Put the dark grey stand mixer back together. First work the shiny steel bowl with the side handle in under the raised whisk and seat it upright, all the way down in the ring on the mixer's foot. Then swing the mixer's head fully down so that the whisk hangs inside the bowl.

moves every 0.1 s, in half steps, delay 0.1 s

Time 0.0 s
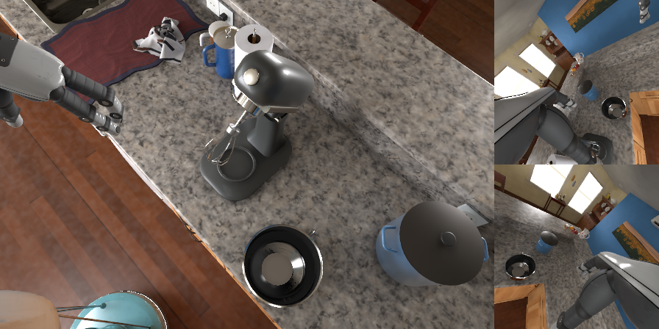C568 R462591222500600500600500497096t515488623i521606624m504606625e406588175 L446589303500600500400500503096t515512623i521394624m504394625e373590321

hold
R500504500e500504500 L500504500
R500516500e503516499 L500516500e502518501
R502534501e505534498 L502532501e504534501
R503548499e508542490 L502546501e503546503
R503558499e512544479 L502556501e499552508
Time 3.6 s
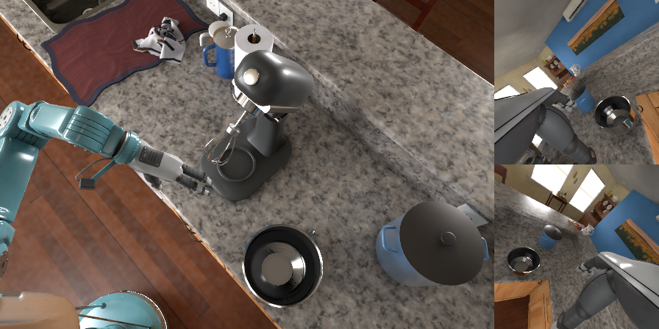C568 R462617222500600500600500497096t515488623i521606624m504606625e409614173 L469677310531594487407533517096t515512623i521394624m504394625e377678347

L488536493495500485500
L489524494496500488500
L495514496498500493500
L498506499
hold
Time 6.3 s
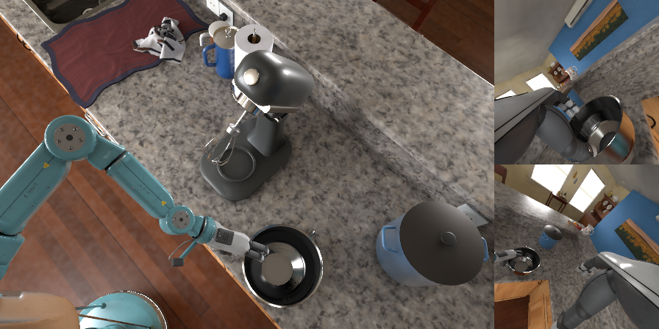C568 R462617222500600500600500497096t515488623i521606624m504606625e409614173 L507725282539591485410541515068t515494625i521412625m504411625e413661333

L500492517503496499500
L499482536504492495500
L497472554507488494500
L495468571509486493500
L490464582511482493500
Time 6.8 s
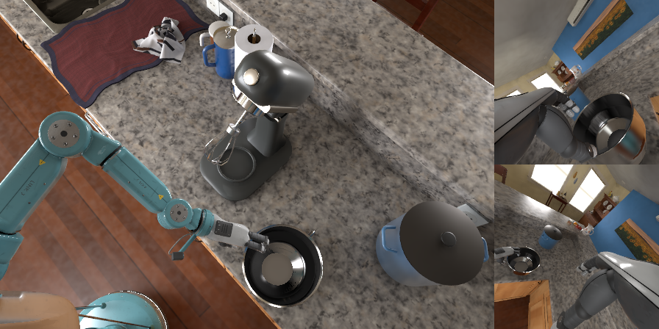C568 R462617222500600500600500497096t515488623i521606624m504606625e409614173 L506721291543590491411544511068t515494625i521412625m504411625e407659337

L482462592511480493500
L475462595508478495500
L467466592508478497500
L461474586507478498500
L457486574502480501500
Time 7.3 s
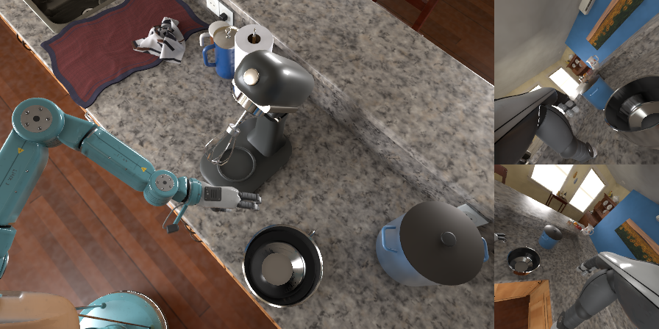C568 R462617222500600500600500497096t515488623i521606624m504606625e409614173 L500711315548588506412548499068t515494625i521412625m504411625e391662344

L457498557499484504500
L459506534496488505500
L464512510493494506500
Re500498500 L471518487491502507500e474570501
L479518466491508507500e487578495
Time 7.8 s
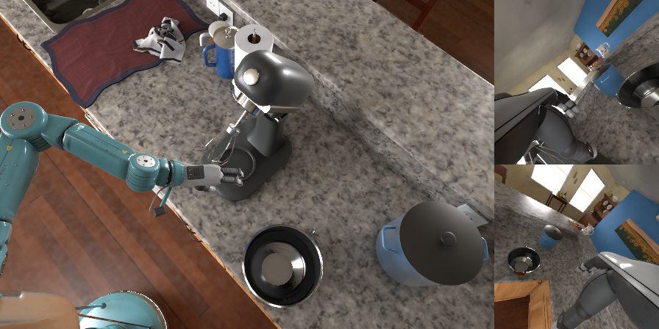C568 R462617222500600500600500497096t515488623i521606624m504606625e409614173 L490712325544590508411544488068t515494625i521412625m504411625e379679347

L487514444490514505500e502580488
L492510431492520505500e512572485
L497504422492522503500e522564482
L501498419493524502500e527558480
L502492422494524500500e531544480
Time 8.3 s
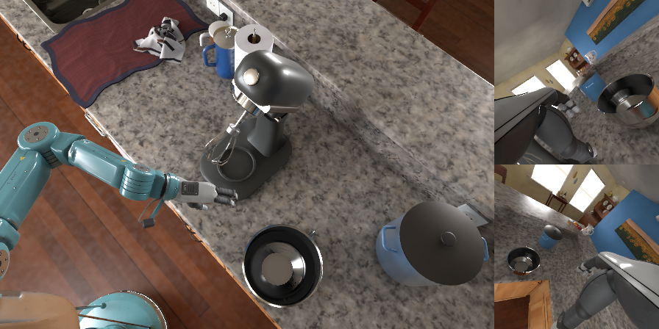C568 R462617222500600500600500497096t515488623i521606624m504606625e409614173 L487715308540592495408540499068t515494625i521412625m504411625e383697343

L502488428496524499500e529536481
L499488440499520497500e525528484
L501490453499516497500e520522486
L499494470498510499500e514514490
L499496485498506499500
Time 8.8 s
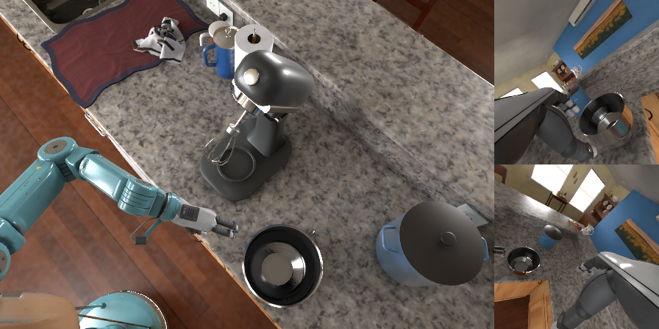C568 R462617222500600500600500497096t515488623i521606624m504606625e409614173 L487712292539591486410541514068t515494625i521412625m504411625e389704339

hold
hold
hold
L517512494t500496500i500506500m500506500
L534526483t500490500i500511500m500511500
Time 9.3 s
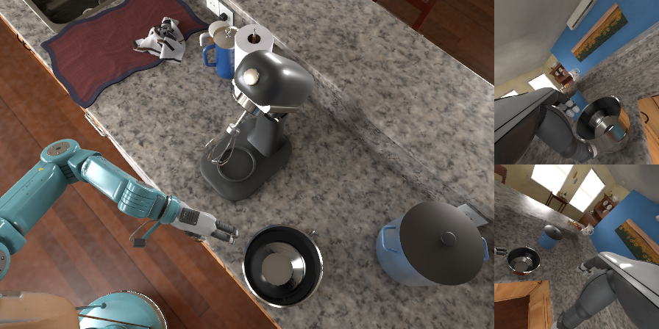C568 R462617222500600500600500497096t515488623i521606624m504606625e409614173 L487712291539591484410541515068t515494625i521412625m504412625e390705338

L555542474t500489500i500512500m500512500
L566550472t500490500i500512500m500512500
L564560471t500491500i500512500m500512500
L552570475t500490500i500512500m500512500
L532580482t500490500i500505500m500505500
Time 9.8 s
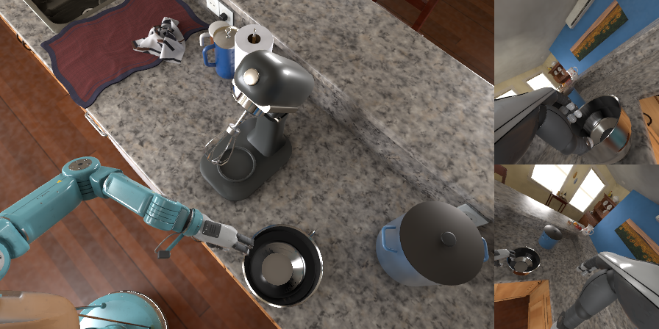C568 R462617222500600500600500497096t515488623i521606624m504606625e409614173 L502725284539591484410541515035t515480625i521431625m504430626e401716327

L514588492t500500499
L505588498t500492498i500507499m500504499
L506580502t500498500i500502500m500503500
L506574502t500495499i500503499m500502499
L506568500t501486496i499508497m500505498
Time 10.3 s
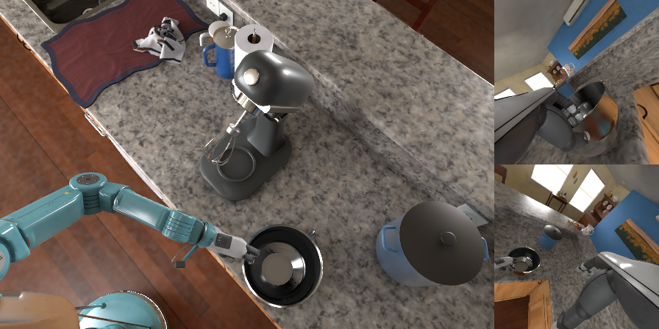C568 R462617222500600500600500497096t515488623i521606624m504606625e409614173 L506746283539591484410541515019t515471624i521438625m504437625e399723322

L505554498t500499500i499500500m500501500
L505536498t500494499i500503500m500502500
L503520499t501492497i500505498m500503499
L502508501t499504502i501496501m500498501
Li501493502
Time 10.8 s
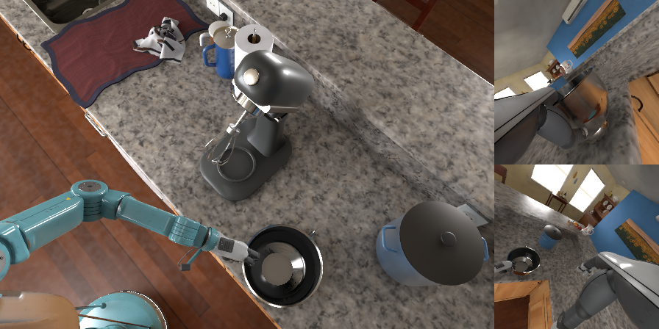C568 R462617222500600500600500497096t515488623i521606624m504606625e409614173 L507756282539591484410541515005t516462622i521444623m504440624e399726319

Lt499510503i501491503
Lt500504501i500495501
Lt500493500i499500500m500505500
Lt500492500i500502500
Lm500506500
